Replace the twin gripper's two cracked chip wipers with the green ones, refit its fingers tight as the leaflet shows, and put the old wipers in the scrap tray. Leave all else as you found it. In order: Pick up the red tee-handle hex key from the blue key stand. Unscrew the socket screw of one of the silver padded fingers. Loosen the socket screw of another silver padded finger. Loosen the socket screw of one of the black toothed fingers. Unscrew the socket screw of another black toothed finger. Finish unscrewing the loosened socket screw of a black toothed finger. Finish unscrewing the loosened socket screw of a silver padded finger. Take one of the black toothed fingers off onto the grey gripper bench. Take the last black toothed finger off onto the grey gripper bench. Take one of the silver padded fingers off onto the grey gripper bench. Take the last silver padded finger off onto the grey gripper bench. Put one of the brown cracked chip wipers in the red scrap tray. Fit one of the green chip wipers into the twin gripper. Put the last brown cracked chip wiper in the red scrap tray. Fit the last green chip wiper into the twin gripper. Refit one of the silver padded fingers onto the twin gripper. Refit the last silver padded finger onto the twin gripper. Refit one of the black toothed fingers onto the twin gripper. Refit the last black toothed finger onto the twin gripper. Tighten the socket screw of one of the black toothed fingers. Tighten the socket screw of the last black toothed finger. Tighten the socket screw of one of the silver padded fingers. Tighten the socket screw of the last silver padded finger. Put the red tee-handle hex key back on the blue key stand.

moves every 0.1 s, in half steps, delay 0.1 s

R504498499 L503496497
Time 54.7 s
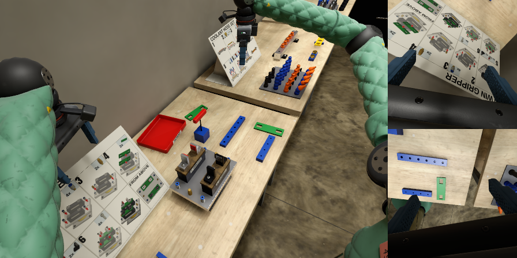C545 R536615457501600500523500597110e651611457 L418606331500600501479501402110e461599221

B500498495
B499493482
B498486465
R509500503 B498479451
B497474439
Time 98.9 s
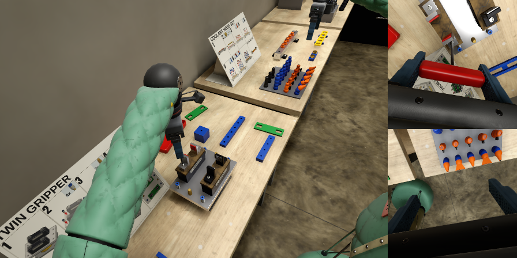C545 R616615493501600499555500584110e724612454 L472628359499600501531501405083e454594234

L501498498500388500500
L501498498500386500500
L501498498500386500500e510470507
L501498498502386501500
L501498498502386501500
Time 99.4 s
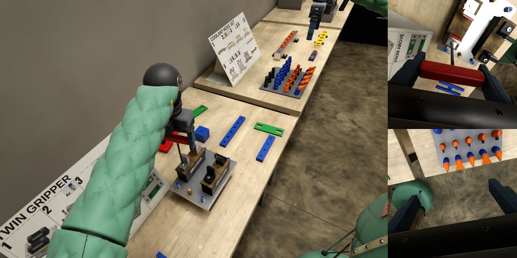C545 R616615493501600499555500584110e724612454 L472628359500600500597500478083e457587233

L501498498500386500500e513468506
L499498497500388500500
L501498498499386502500
L499498497499386502500e515466509
L499500497499388502500
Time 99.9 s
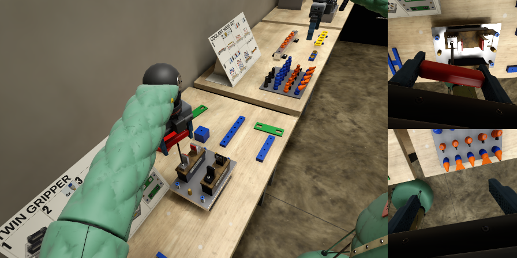C545 R616615493501600499555500584110e724612454 L472628358500600500568500573083e460578232

L497500496500386500500e518462508
L497500496499384502500
L499500497499388502500
L499500497499386502500e521460516
L499500497499386502500
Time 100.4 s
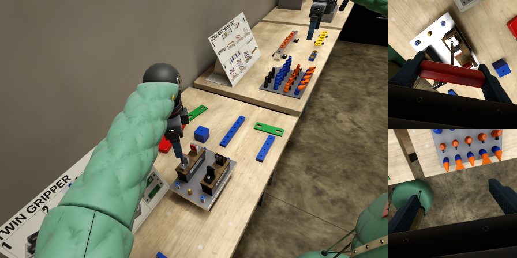C545 R616615493501600499555500584110e724612454 L472628358501600500473500596083e465568231

L499498497499394502500
L501496498499442502500
L500490500500490500500
L499472497500522500500e501498512
L500458496502540501500
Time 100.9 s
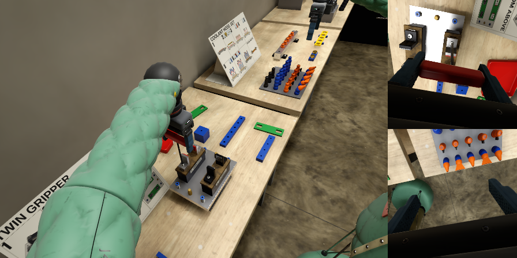C545 R616615493501600499555500584110e724612454 L472628359501600500420501560083e470561232

L503466495501570503500
L503486495499598502500
L502498496500610500500e474544514
L499500497500612500500
L502498496500614500500
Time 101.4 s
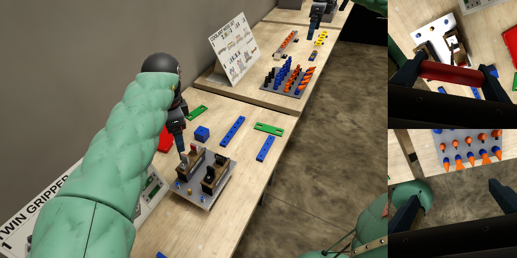C545 R616615493501600499555500584110e724612454 L472623358500600500476500597083e467566231

L503498495500612500500e476540513
L503496495500612500500
L503496495500616500500
L502498496500616500500e482540516
L499498497500614500500
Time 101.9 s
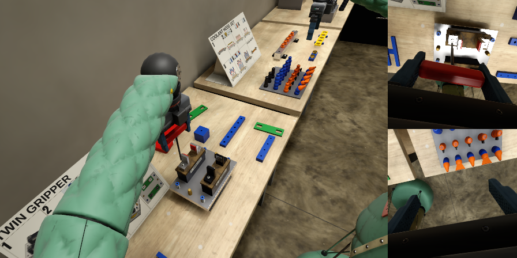C545 R616615493501600499555500584110e724612454 L472622358500600500571501570083e461577232

L501496498500612500500
L500498496500614500500e483536517
L502498496502614501500
L502496496502614501500
L499498497500614500500e487534518
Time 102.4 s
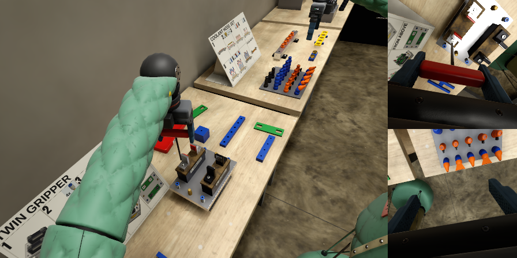C545 R616615493501600499555500584110e724612454 L472622358499600500597501474083e457586233

L499498497499616502500
L501498498499614502500
L501498498500612500500e489530519
L499500497500614500500
L499498497500614500500
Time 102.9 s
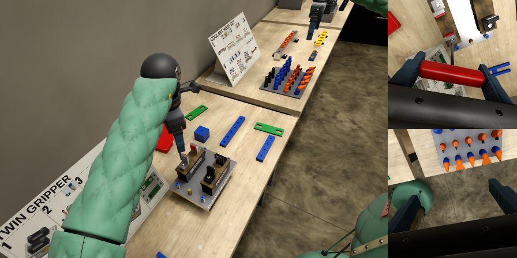C545 R616615493501600499555500584110e724612454 L472622359499600501528501404083e454594235

L499500497500612500500e491530518
L501498498500616500500
L502498496499614502500
L501498498499606502500e492526521
L501498498500568500500
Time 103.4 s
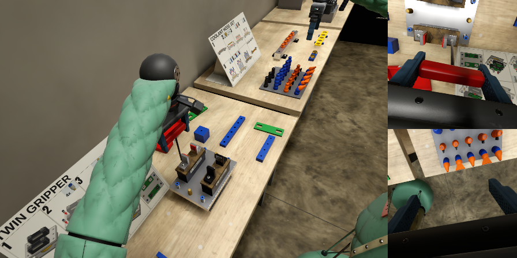C545 R616615493501600499555500584110e724612454 L472623359500600501431501428083e452602238

L501496498500524500500
L502498496500504500500
hold
L500498496500502500500
L499508497502510501500e502492501
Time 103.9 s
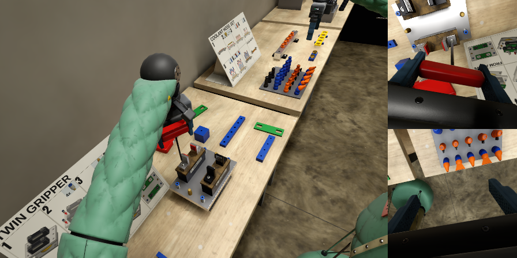C545 R616615493501600499555500584110e724612454 L472623359501600501412501452083e452603238

L502518496502518501500e504484495
L502516496500524500500e503490499
L504512497500524500500
L503508499500514500500
L501506498
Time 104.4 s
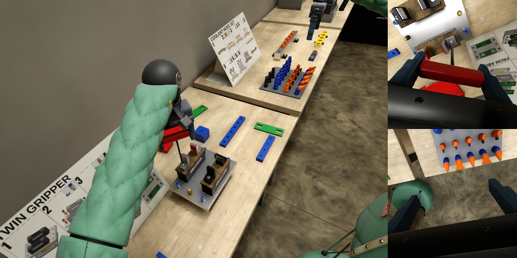C545 R616615493501600499555500584110e724612454 L472626359500600501406501466083e452601237

L501504498
L502504496
hold
hold
hold
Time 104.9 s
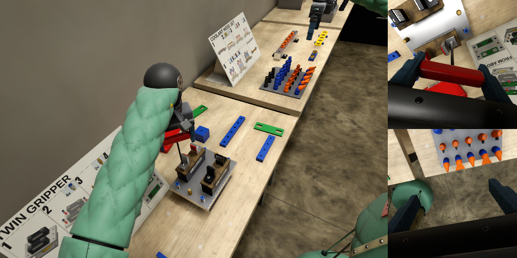C545 R616615493501600499555500584110e724612454 L472628359500600501405500468083e452602236

hold
L502498496501456498500
L500498496501412498500e505482504
L500498496501392498500
L502498496501388498500
L502498496501388498500e506478505
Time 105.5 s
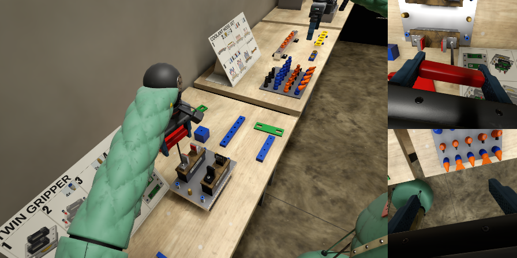C545 R616615493501600499555500584110e724612454 L472628359500600502440501420083e453599235

L502498496501390498500
L502498496501392498500e507474503
L501498498501390498500
L501498498501388498500
L501498498500388500500e509474504
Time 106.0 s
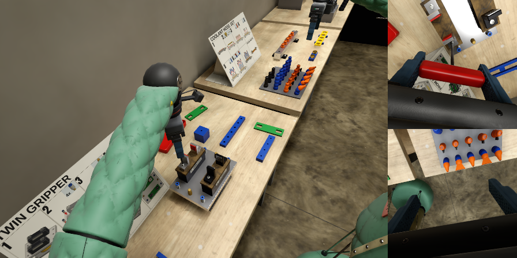C545 R616615493501600499555500584110e724612454 L472628359499600501536501407083e455591234

L501498498502390501500
L503498499502392501500e511472505
L501498498502390501500
L501498498502388501500e511470505
L499498497502388501500
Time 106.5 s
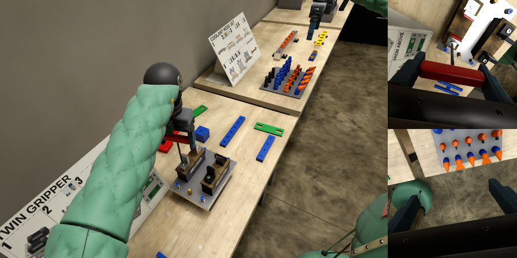C545 R616615493501600499555500584110e724612454 L472628359499600500598501481083e458584233

L499498497502390501500e513468506
L499498497502392501500
L501498498500390500500e516464508
L501498498500390500500
L501498498500388500500
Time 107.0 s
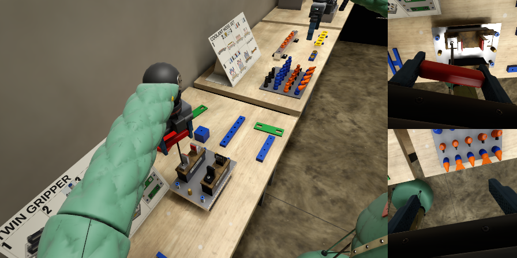C545 R616615493501600499555500584110e724612454 L472628359500600500569500572083e462575232

L501498498500390500500e519464511
L499498497500390500500
L499498497500390500500
L499498497500398500500e522462515
L499498497499436502500
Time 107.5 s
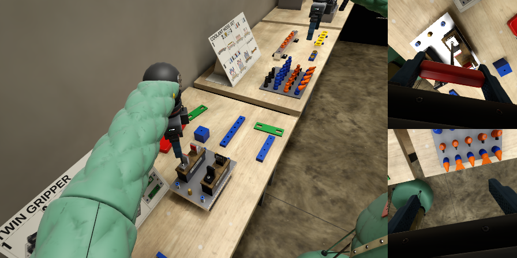C545 R616615493501600499555500584110e724612454 L472628359501600500477500597083e467565232

L502498496499474502500
hold
hold
L499490497500508500500
L501480498500518500500
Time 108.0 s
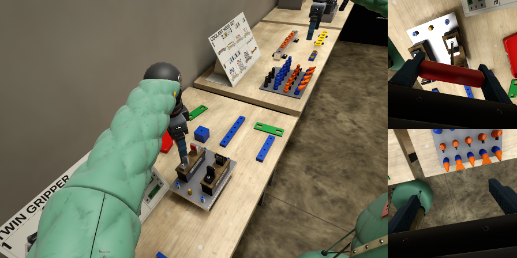C545 R616615493501600499555500584110e724611454 L472628359501600500458500591083e470561232

L503462499500528500500
L507450503502534501500
L522456528502536501500
L537472557500538500500
L548490576499538502500
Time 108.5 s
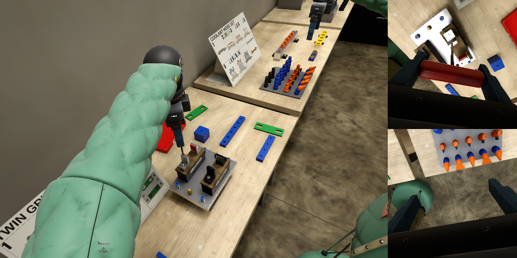C545 R616615493501600499555500584110e724612454 L475619363500600500485500599083e470561234

L551502575500538500500e500500590
L541518550500538500500
L523530522500542500500
L507522499503564499500
L503506495503584499500
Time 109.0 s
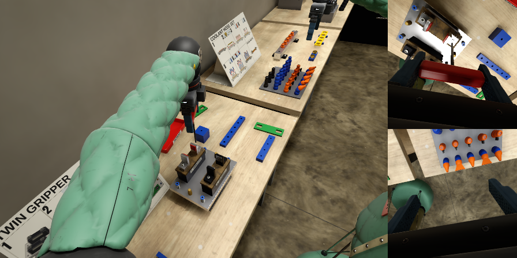C545 R616615493501600499555500584110e724612454 L484623377500600499522501597083e469562250

L500498496502560501500
hold
L503496499
hold
L500498496500500500500
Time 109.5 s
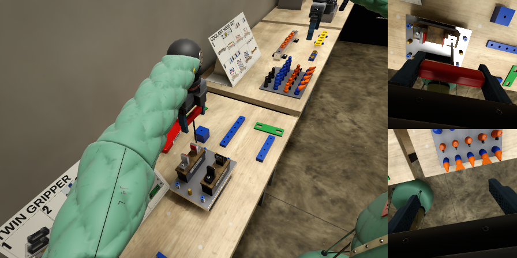C545 R616615493501600499555500584110e724612454 L484623377499600500554500584083e466568251

L500508496498500499500
L502518496e499506517
L503520499498498499500
L504514497500498500500
L504508497
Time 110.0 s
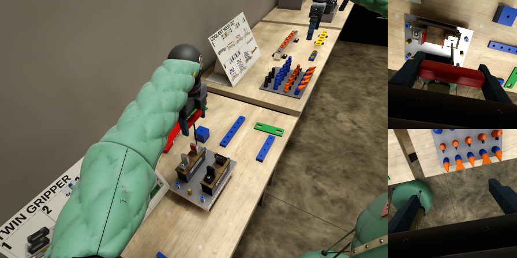C545 R616615493501600499555500584110e724612454 L484627377500600499554501584083e465568251

L502504496
L501506498
L499506497
L499508497
hold
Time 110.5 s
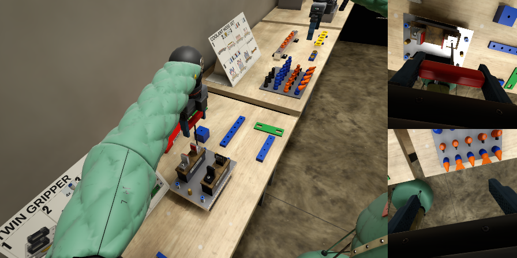C545 R616615493501600499555500584110e724612454 L485628377500600499554501584083e465569252

hold
L501494498
L500482500
L500472500
L502470496
L502478496
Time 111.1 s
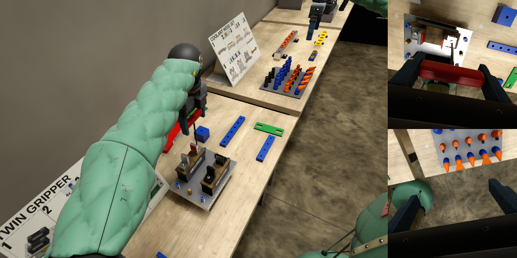C545 R616615493501600499555500584110e724612454 L484626377500600499554501584083e466568252

hold
hold
hold
L500508496
L500518496500502500500
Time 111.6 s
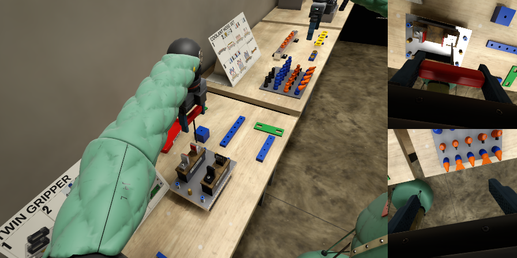C545 R616615493501600499555500584110e724612454 L484624377500600499554501584083e466567252

L500518496500504500500
L500512496500504500500
L502506496
L501504498
L502504496
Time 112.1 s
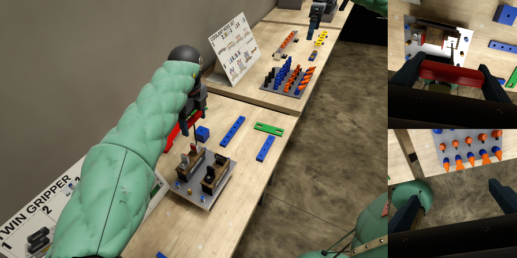C545 R616615493501600499555500584110e724612454 L484628377500600499555501583083e465569252

L500506496
hold
hold
hold
L502496496500456500500e512482512
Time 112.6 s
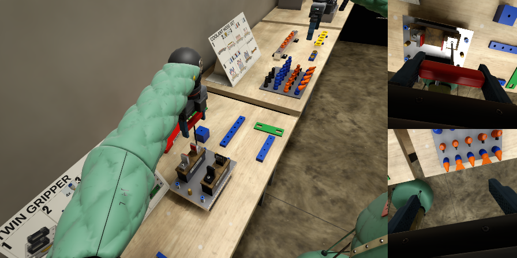C545 R616615493501600499555500584110e724612454 L484629377500600499555501583083e464570252

L501496498500412500500
L502496496499394502500
L500496496499390502500e528456515
L500496496498388499500
L500496496498392499500
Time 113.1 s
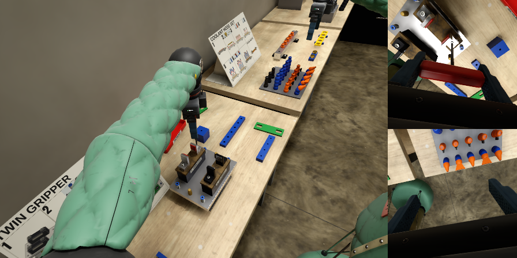C545 R616615493501600499555500584110e724612454 L484629377500600500488500599083e470561251

L500496496498390499500e535452521
L500496496498400499500
L502492496497440501500
L502486496497492501500
L500470496498524499500
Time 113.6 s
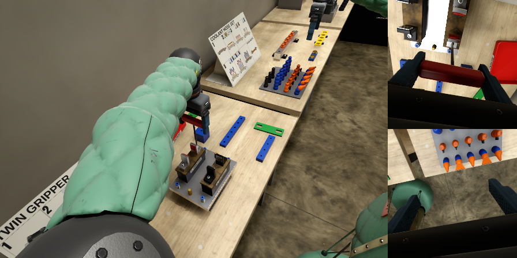C545 R616615493501600499555500584110e724612454 L484629377501600500417500556083e477550252

L500460496499540497500
L502470496500568500500
L503486499500598500500
L501498498500610500500e465552512
L499498497500614500500
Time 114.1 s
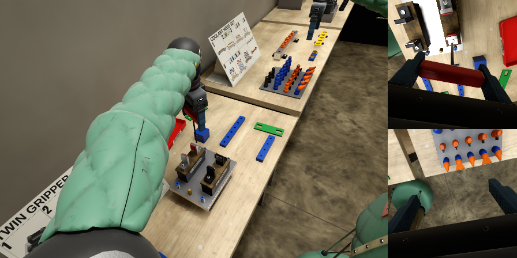C545 R616615493501600499555500584110e724611454 L484623377501600499454501589083e473555251

L502496496502612501500
L504498495501614498500e471550515
L502498496501616498500
L502498496500614500500
L502498496500614500500e476548518
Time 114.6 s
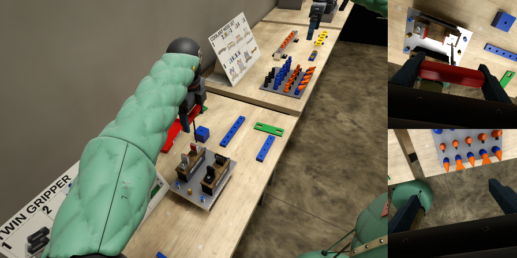C545 R616615493501600499555500584110e724612454 L484623377500600499553501585083e466568251

L501496498500612500500
L499496497501616498500e479546517
L498498495501616498500
L501498494500614500500
L502498496500612500500e485540517
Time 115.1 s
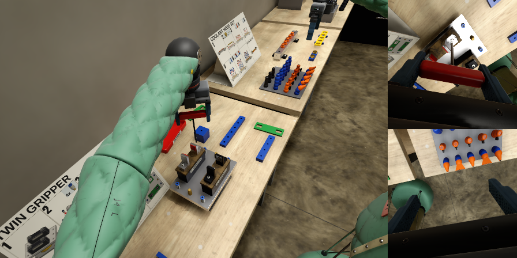C545 R616615493501600499555500584110e724612454 L484623377500600499600500496083e460579253

L502498496500612500500
L502498496500612500500
L500498496501616498500e487540518
L499496497501612498500
L498496499500612500500
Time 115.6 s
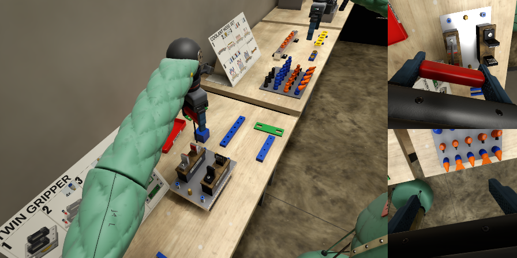C545 R616615493501600499555500584110e724612454 L484623377500600500548500412083e456589255

L498498499500612500500e492536523
L500496500500614500500
L501496498500614500500
L502498496500612500500e493532519
L502498496500608500500
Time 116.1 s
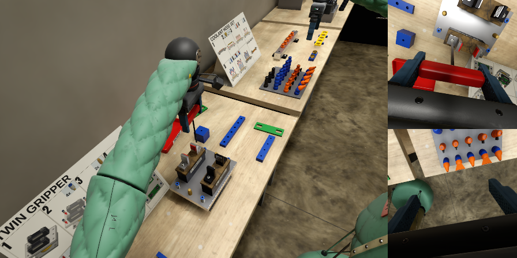C545 R616615493501600499555500584110e724612454 L484623377500600500450501414083e454598258

L502498496500568500500
L502498496500526500500
hold
hold
L501508498502510501500e503490504
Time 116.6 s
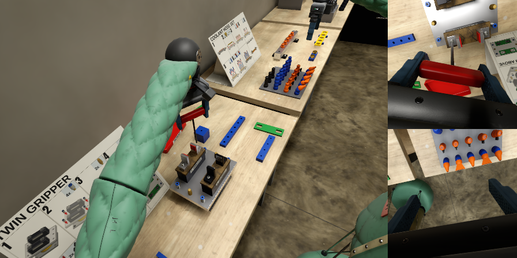C545 R616615493501600499555500584110e724612454 L484623377501600500413501450083e453602259

L501520498502520501500e504480495
L501520498500524500500e503488499
L501514498500522500500
L501510498500514500500
L499506497
